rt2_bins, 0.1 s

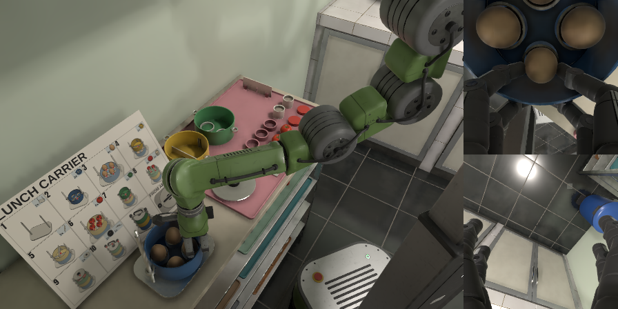R 408 -397 201, 0 0 -100, 42 91 0, 126, tips 18 -74 147, 18 74 147, -18 74 147, -18 -74 147. L 127 621 58, -2 -2 -100, 98 -21 -1, 30, tips 18 23 147, 18 -24 147, -18 -10 144, -18 11 144. Base. Camera -333 711 859, 64 -26 -72, -37 -93 0

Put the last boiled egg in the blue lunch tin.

0 128 128 128 128 128 128 0 128 128 128 128 128 128 128 128 128 128 128 128 128 128 128 127 127 128 224 128 128 128 128 128 128 128 128 128 128 128 128 128 128 128
